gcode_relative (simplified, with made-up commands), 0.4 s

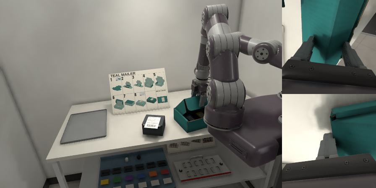R 540 -61 69, -1 0 -100, -100 1 1, 0. L 418 43 163, 17 0 -98, -98 1 -17, 71. Base. Camera -389 625 659, 87 -26 -41, -32 -94 -9

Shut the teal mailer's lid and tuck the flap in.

T1 G91 G1 X0.0 Y0.0 Z0.0 A0.0 B0.0 C0.0 S4.5
T2 G91 G1 X-2.0 Y-0.2 Z-22.6 A-0.4 B-1.6 C0.0 S65.6
